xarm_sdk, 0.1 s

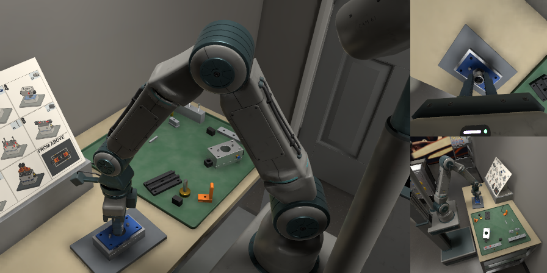R 425 168 75, 0 0 -100, 59 -81 0, 23. Base. Camera -101 662 922, 41 -67 -62, -81 -58 8
arm.set_servo_cartesian([424.8, 167.9, 75.4, 179.8, 0.0, 36.3])
arm.set_gripper_position(175)
base.move(0.0, 0.0, 0.0)

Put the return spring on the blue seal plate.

arm.set_servo_cartesian([424.7, 168.2, 70.3, 179.8, 0.0, 36.3])
arm.set_gripper_position(0)
base.move(-0.1, 0.0, 0.0)
